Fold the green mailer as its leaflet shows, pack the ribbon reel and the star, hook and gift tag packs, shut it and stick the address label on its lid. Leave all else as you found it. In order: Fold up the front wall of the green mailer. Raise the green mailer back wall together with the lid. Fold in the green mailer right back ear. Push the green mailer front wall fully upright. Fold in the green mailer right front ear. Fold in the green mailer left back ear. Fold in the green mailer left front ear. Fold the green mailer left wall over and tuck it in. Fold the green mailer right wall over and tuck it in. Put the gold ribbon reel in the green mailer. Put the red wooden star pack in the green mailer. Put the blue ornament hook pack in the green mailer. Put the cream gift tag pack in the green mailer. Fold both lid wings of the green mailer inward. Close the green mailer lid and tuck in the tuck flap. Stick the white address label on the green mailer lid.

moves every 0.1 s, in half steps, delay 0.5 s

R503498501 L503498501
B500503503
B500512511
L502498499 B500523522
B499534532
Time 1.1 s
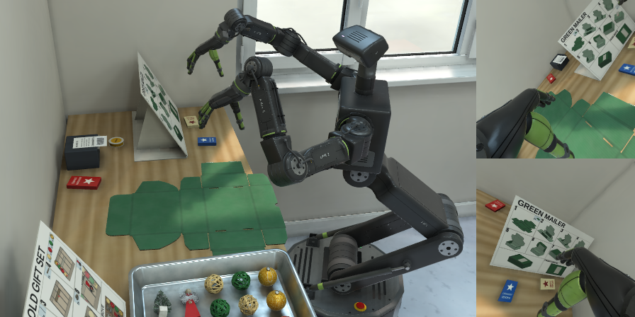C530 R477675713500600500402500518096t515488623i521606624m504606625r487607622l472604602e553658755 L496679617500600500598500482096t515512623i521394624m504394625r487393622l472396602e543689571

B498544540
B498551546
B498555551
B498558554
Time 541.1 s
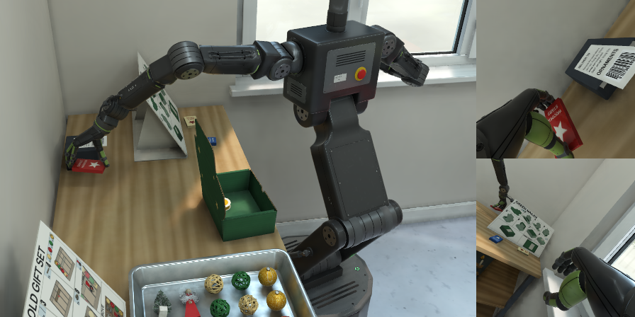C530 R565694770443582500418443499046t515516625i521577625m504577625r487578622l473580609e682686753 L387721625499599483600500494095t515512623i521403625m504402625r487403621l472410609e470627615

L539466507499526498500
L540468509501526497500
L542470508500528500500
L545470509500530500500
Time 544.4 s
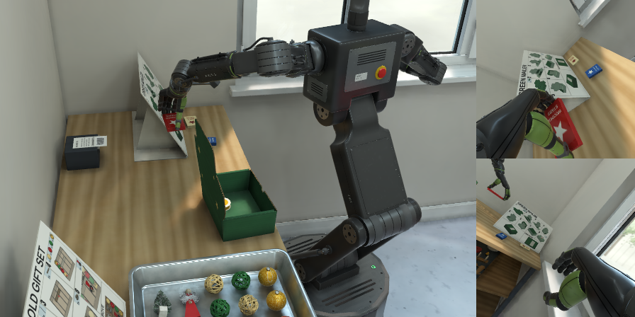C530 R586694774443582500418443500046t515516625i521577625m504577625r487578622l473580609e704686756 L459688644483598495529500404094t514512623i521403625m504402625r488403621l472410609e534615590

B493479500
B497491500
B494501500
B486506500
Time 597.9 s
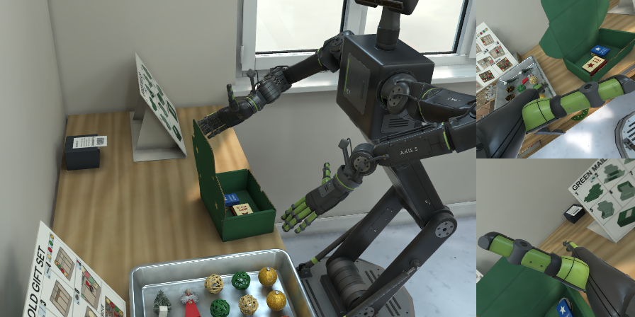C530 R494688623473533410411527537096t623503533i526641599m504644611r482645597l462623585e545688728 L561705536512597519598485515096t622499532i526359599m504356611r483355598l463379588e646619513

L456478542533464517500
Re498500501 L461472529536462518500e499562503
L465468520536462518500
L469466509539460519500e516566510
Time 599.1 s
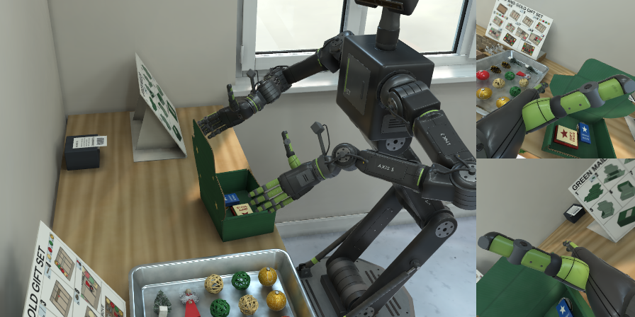C530 R494688623473533409411527536096t623503533i526641599m504644611r482645597l462623585e545688728 L532693560450558564571484569096t622499532i526359599m504356611r483355598l462379588e641660510

L503488487510488506500e511514508
L503492492506492504500
hold
L501496502
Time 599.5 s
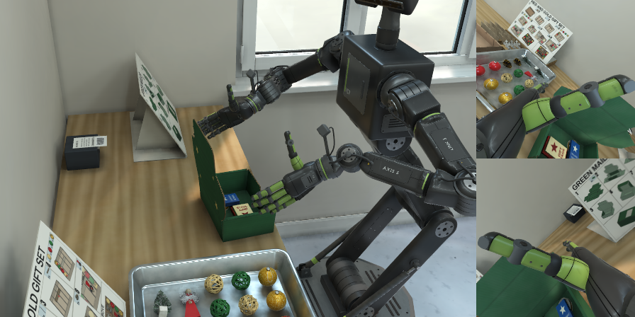C530 R494689623473533409411527536096t623503533i526641599m504644611r482645597l462623585e545687728 L530687554430539560555476580096t622499532i526359599m504356611r483355598l462379588e645667513

hold
hold
hold
hold
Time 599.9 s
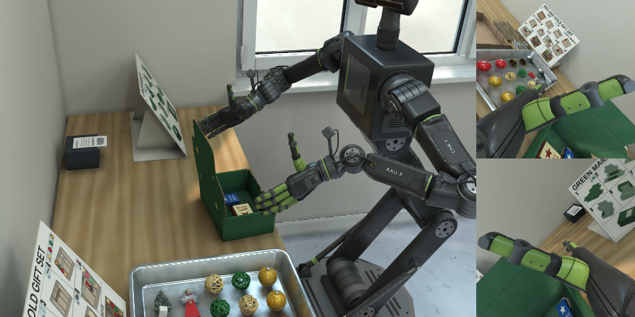C530 R494688623473533409411527536096t623503533i526641599m504644611r482645597l462623585e545688728 L529685551424533556549473582096t622499532i526359599m504356611r483355598l462379588e647670515

hold
L504498503l499498497
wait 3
L495500503l499496495
L484502504
L473504505
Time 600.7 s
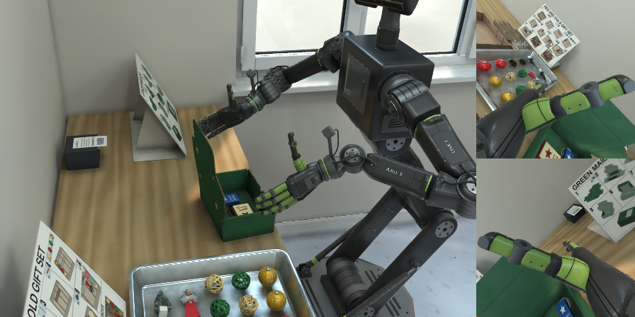C530 R494688623473533409411527536096t623503533i526641599m504644611r482645597l462623585e545688728 L530685551424533556550473582096t622499532i526359599m504356611r483355598l462378587e648670515

L468508503501498502500l500499499e463518498
L466510504
L467508505
L474504506
L483504506
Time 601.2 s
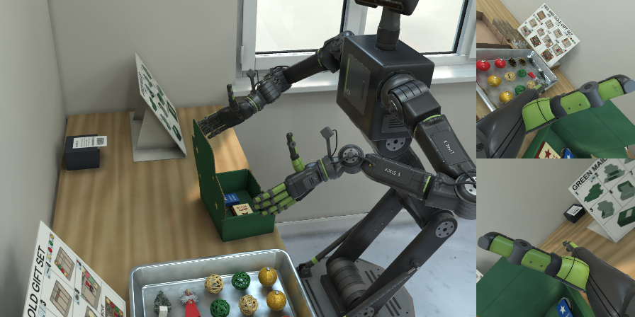C530 R494688623473533409411527536096t623503533i526641599m504644611r482645597l462623585e545688728 L528685551424533557550473582096t622499532i526359599m504356611r483355598l461376584e646671514

L493502504
hold
hold
R496498500 L496496502
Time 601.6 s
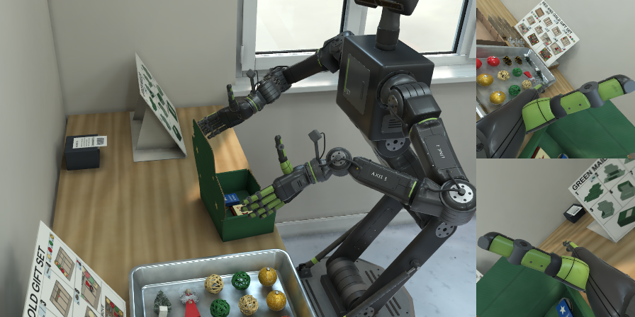C530 R494688622473533410411527536096t623503533i526641599m504644611r482645597l462623585e545688728 L520687552424532556549473583096t622499532i526359599m504356611r483355598l461375583e638676515

R489498496 L489496501
R485496492 L482498500
R481496489 L478498500500498500500
R480496488498498501500 L476496501
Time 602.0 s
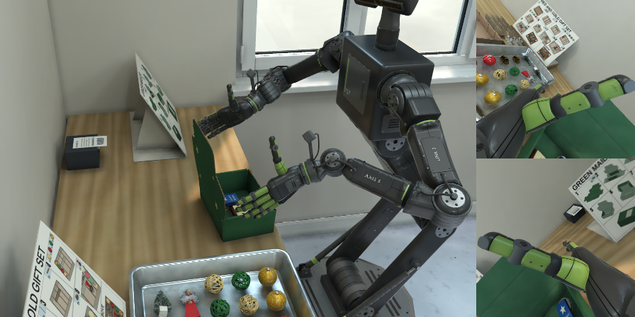C530 R494688623473533409411527536096t623503533i526641599m504644611r482645597l462623585e545688728 L518688552424532556549473583096t622499532i526359599m504356611r483355598l461375583e635679516

R482498487 L478496505
R483498484 L478494509497498499500
R486498480 L479496511
R488498477 L479498511e472512507
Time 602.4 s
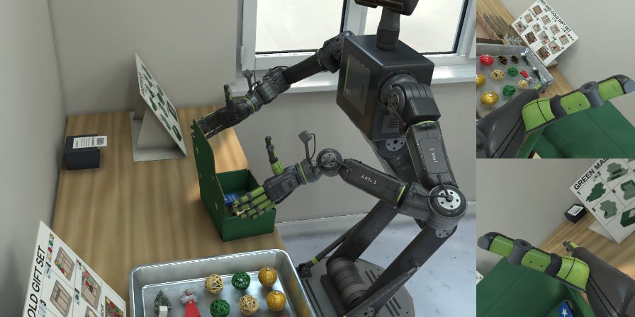C530 R491688621473533409411527536096t623503533i526641599m504644611r482645597l462623585e544688726 L514688552423532556549473583096t622499532i526359599m504356611r483355598l461375583e633680516

R491498478500498500500 L481498512
R495498482 L487498513
R498498487 L492498511
L497496508
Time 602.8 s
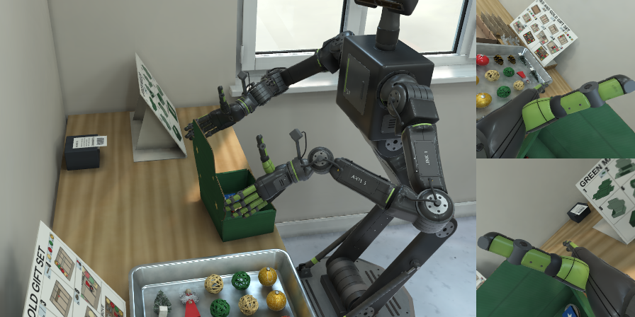C530 R487688618474532409410527535096t623503533i526641599m504644611r482645597l462623585e542688723 L510688553423532555548473583096t622499532i526359599m504356611r483355598l461375583e627684518

hold
hold
hold
hold
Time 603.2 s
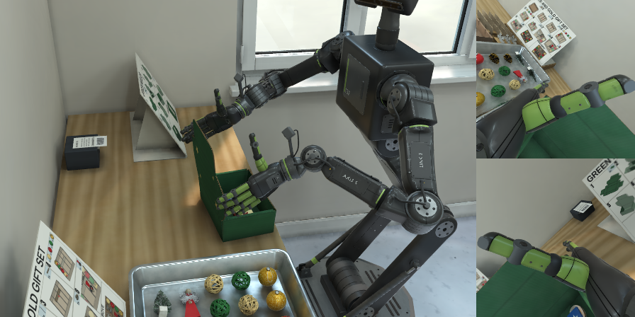C530 R485688613475532409410527534096t623503533i526641599m504644611r482645597l462623585e540688718 L505688555423533554548473584096t622499532i526359599m504356611r483355598l461375583e621687520

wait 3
R505498502 L502498504
R509498500 L501498506
R511498499e497496499 L504498512
R511498499 L505498513501500502500
R512496501 L508498512
R517496503500498500500 L510496511500502500500
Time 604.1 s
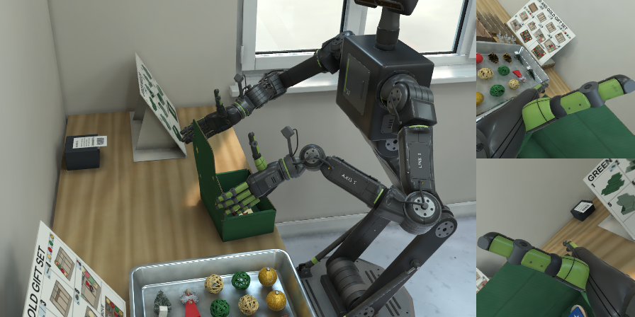C530 R485688612475532409410527534096t623503533i526641599m504644611r482645597l462623585e540688717 L505688556423533554548473584096t622499532i526359599m504356611r483355598l461375583e620688520

R518496504 L513494509
R516496505500498500500 L513494509500502500500
R513496504 L513496509500502500500
R513496504500498500500 L513498509500502500500
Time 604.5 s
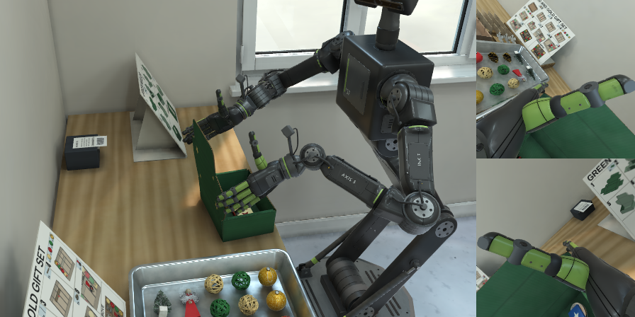C530 R487688611474532409410527535096t622503533i526641599m504644611r482645597l462623585e539688717 L505688557423532555548473584096t622499532i526359599m504356611r483355598l461375583e620689521

R514496502 L513496512500502500500
R514496502500498500500m499499501 L513496512m500502502
R516498501m499498502 L512498510500502500500
R516498501500498500500m500496504 L513498512m500504504
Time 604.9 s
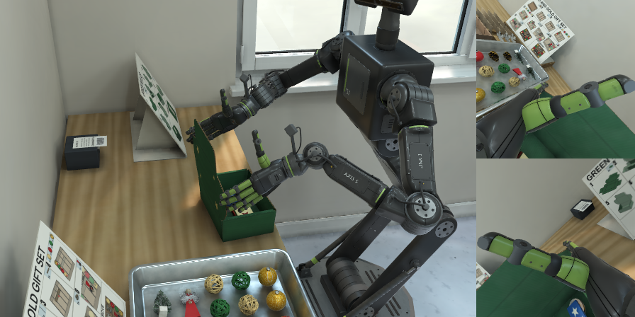C530 R489688612475532409410527534096t622503533i526641599m504644610r482645597l462623585e540689718 L507688559423532555548473583096t622499532i526359599m504356611r483355598l461375583e621688521

R515498499m501494505 L512496514500504500500m501506505
R515498499m501492507 L510496515m501508507
R516498496498496501500m502491508 L510496515m501511508
R516498496m502490508 L510496515m501512509
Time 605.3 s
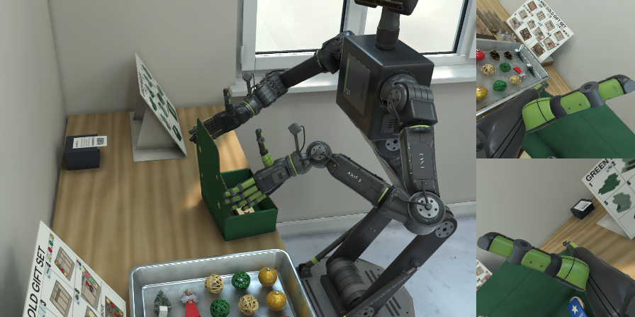C530 R492688612476532408410527533096t622503533i526641599m504645609r482645597l462623585e541689719 L510687560424532556549473583096t622499532i526359599m504355609r483355598l461375583e623688521

R516498496499496498500m502489509 L509496518501504502500
R515498495499496498500m501489507 L509498518m502512509
R513498494m499492505 L507498514m502510507
R511500495m497497501e496496502 L504496512m502506505e500494496
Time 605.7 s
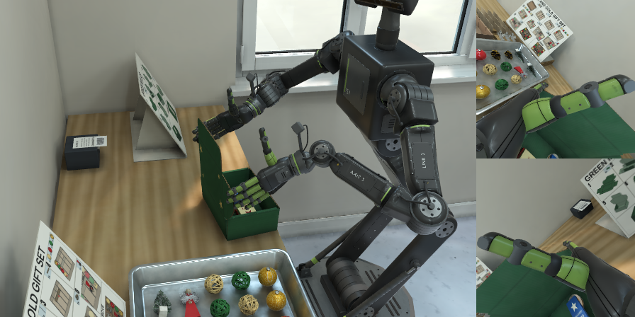C530 R495688612476533409410527533096t622503533i526641599m504645610r482645597l462623585e542690719 L512687562425533557550473582096t622499532i526359599m504354609r483355598l461375583e625688520

Rm495505496 L503496510m501499500
Rm495510492 Lm500493495
Rm496511490 Lm499489491
Rm499508492 Lm498489489
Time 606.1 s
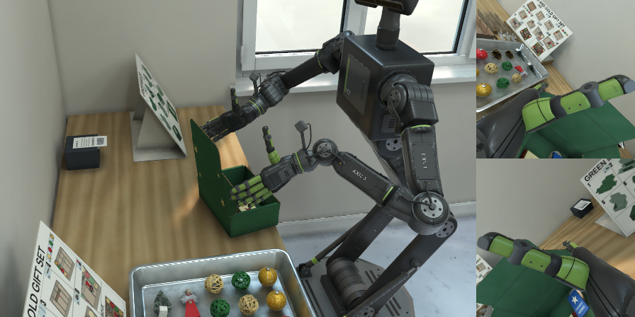C530 R498687612477533408409527532096t622503533i526641599m506640614r482645597l462623585e542690719 L514687564425533557551473582096t622499532i526359599m504359613r483355598l461375583e626688521

Rm502503498 Lm498494494
Rm505496506 Lm499503502
Rm504493508r500499501 Lm501506506
Rm503489510 Lm501509508
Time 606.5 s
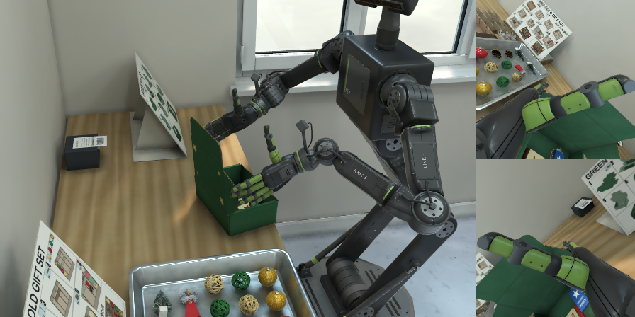C530 R499688611478533408409527531096t622503533i526641599m502644610r482645597l462623585e542690719 L515687565425532558551473582096t622499532i526359599m505359613r483355598l461375583e626687520

Lm502513511
Lm502516513
Rm501496503 Lm502517512
Lm502511507
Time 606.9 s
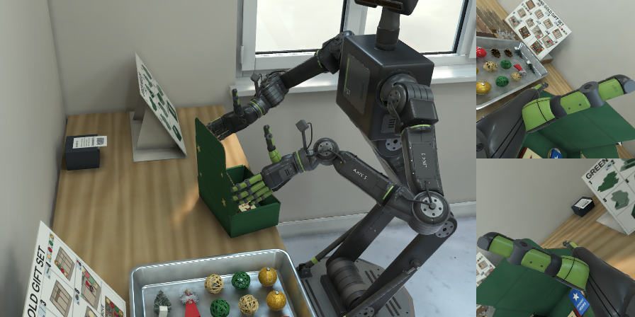C530 R499688611479533408409527531096t622503533i526641599m502652603r482645597l462623585e542690719 L515687565425532558552473581096t622499532i526359599m503349604r483355598l461375583e626687520

Lm502502501
Lm501490493
Lm500485488
L503496505m498484486
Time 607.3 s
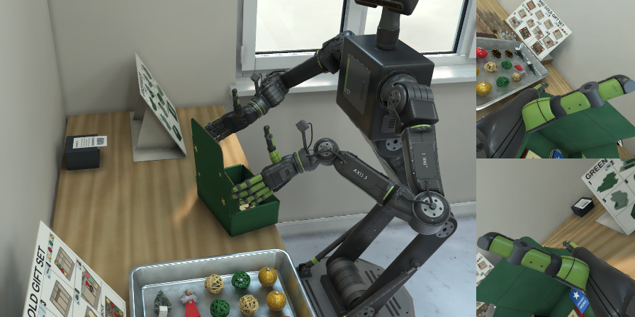C530 R499688611478533408409527531096t622503533i526641599m505644611r482644598l462623585e542690719 L515687565425532558551473582096t622499532i526359599m504357611r483355598l461375583e626687520

L505498506500500500500m497487486
L508498507500498500500m497493493
L510496511m498503503
L511496512500496500500m501509510
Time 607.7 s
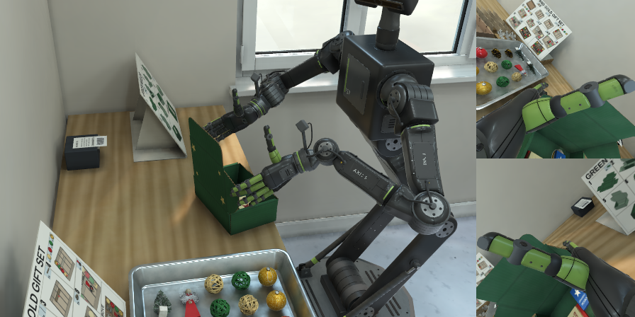C530 R499688611478533408409527531096t622503533i526641599m506642612r482644598l462623585e542690719 L515687565425532558551473581096t622499532i526359599m506363616r483355598l461375583e626687520

L511498512m502510510r499501501
L510498515502498499500m504514513
L508496516500498500500m504516513
L506496517500496500500m504517513r500500499
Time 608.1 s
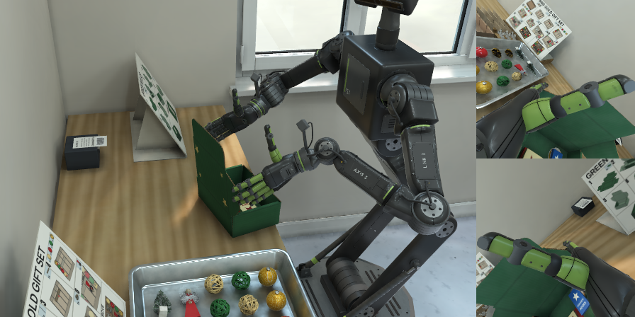C530 R499688611479533408409527531096t622503533i526641599m506642613r482644598l462623585e542690719 L515687566425532558551473582096t622499532i526359599m503346600r483355597l461375583e626688521

L506496517m503514509
L506496517501498502500m500507504
L505496515501498502500m498496497
L505498515500498500500m495486489
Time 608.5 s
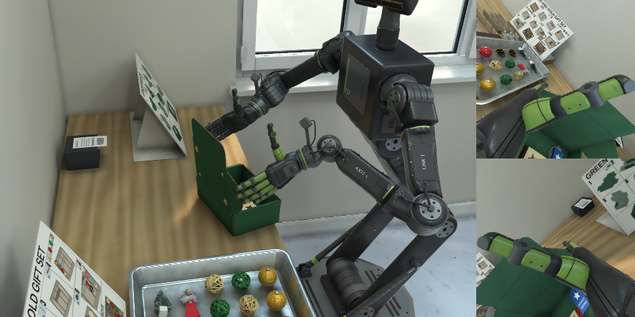C530 R499688611478533408409527531096t622503533i526641599m506642612r482644598l462623585e542690719 L517687568423532555548472583096t622499532i526359599m504352608r482355598l461375583e626690522

L504498516500498500500m494484487
L504496516500496500500m495485486
L505498515m498490489
L504498516500498500500m503502502
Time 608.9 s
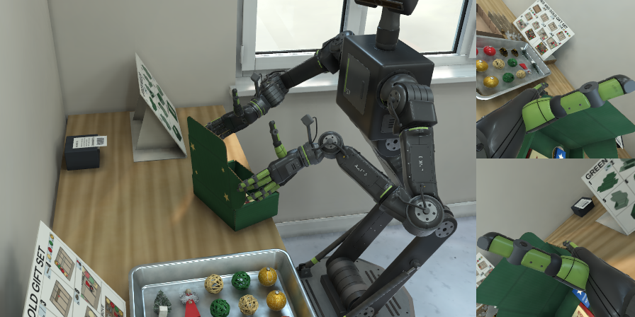C530 R499688611478533408409527531096t622503533i526641599m506642612r482644598l462623585e542690719 L518687570422533554546472584096t622499532i526359599m507366618r482356597l461375583e624693525

L504498516m505507507r501501503
L504498516500498500500m505512512r502505507
L502498517m505516514r502504505
L500496513m505516513r500501500
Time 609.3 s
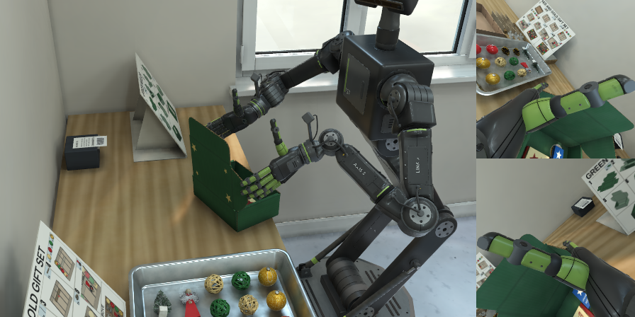C530 R499688611479533408409527531096t622503533i526641599m506642613r482644598l462623585e542690719 L519687573421532552544472585096t622499532i526359599m501351606r482356597l461375583e622696527

L501496511501500502500m504517512r499497497
Lm502513509r499497496
Lm498505504
Lm495494497r500499499
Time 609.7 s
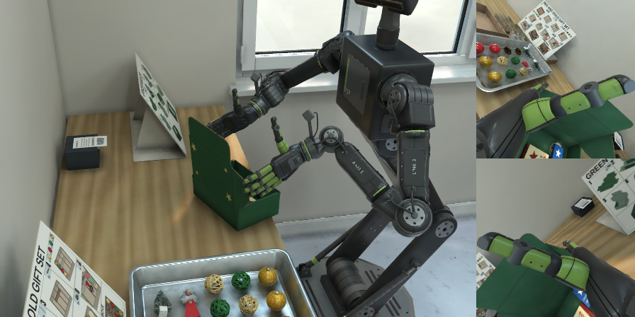C530 R499688611478533408409527531096t622503533i526641599m506642612r482644598l462623585e542690719 L520687576420533550542472586096t622499532i526359599m503350605r483356599l461375583e620699530

Lm492485489r499496494
Lm493485486r499496494
Lm496489489r500498497
Lm501495493r500497496
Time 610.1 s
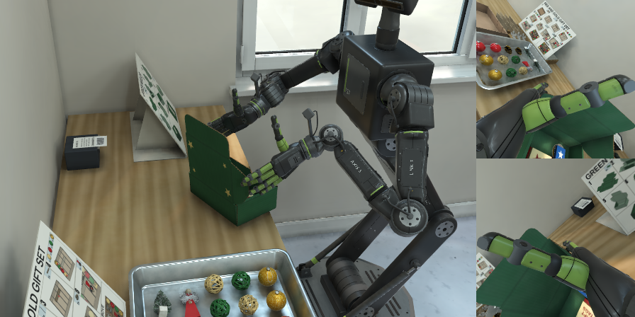C530 R499688611478533408409527531096t622503533i526641599m506643611r482644598l462623585e542690719 L520686577419532549541472587096t622499532i526359599m508366618r483355598l461375583e619701532

Lm507501500r500495494
Lm506507506r499495493
Lm503508508r499495493
Lm502510510r500502502
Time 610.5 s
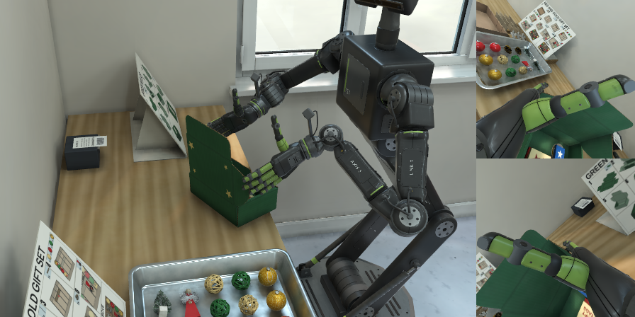C530 R499688611478533408409527531096t622503533i526641599m506643612r482644598l462623585e542690719 L520686578419532549542472586096t622499532i526359599m500352608r482355598l461375583e619701532

Lr501505506
hold
hold
L497498499
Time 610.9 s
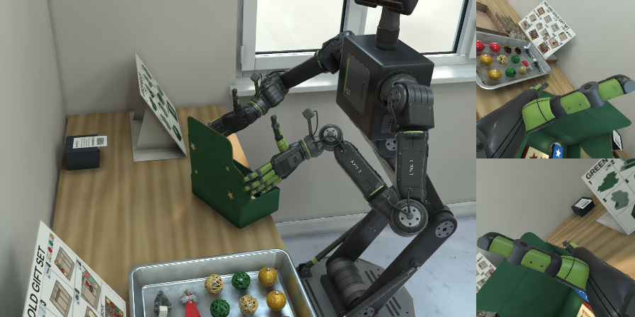C530 R499688611479532408409527531096t622503533i526641599m506642612r482644598l462623585e542690719 L520686578419532549542472586096t622499532i526359599m504350604r482352593l461375583e619701532

L494498496498502501500
L488498495498504501500
L485498492m501502502
L484498490500504500500e493486486
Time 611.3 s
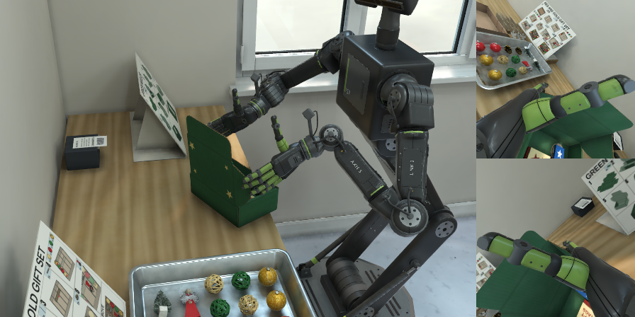C530 R499688611478533408409527531096t622502533i526641599m506643612r482644598l462623585e542690719 L520686577419532549542472587096t622499532i526359599m505357611r482355597l461375583e619701532

L485496492
L484498490500504500500
L484498490
L484498490498504501500
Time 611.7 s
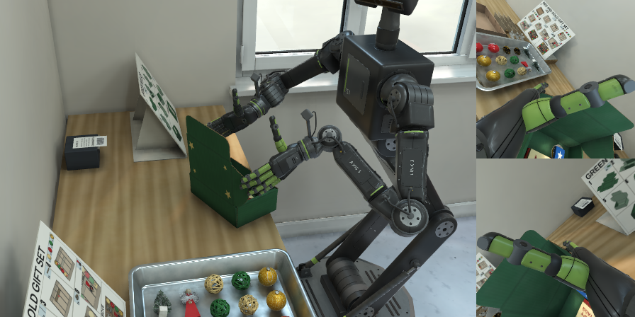C530 R499688611478533408409527531096t622502533i526641599m506643612r482644598l462623585e542690719 L518687577420532550543473586096t622499532i526359599m505357612r483355597l461375583e619700531

L485498492l499500499
L483498493500504500500l497498497
L481498494l495497495
L481498494500504500500l495497495
